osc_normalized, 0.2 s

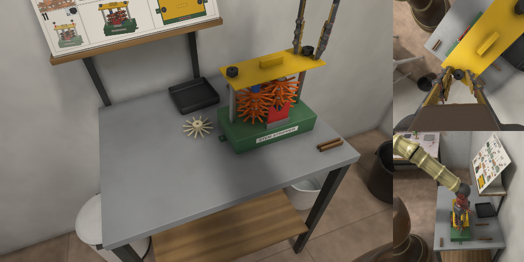R 624 -115 239, 0 0 -100, 68 74 0, 39. Base. Camera 125 263 545, 70 -9 -71, -24 -97 -11

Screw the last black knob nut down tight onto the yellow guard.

[0.000, 0.003, -0.005, -0.003, -0.001, 0.005, 0.73, 0.000, 0.000, 0.000]
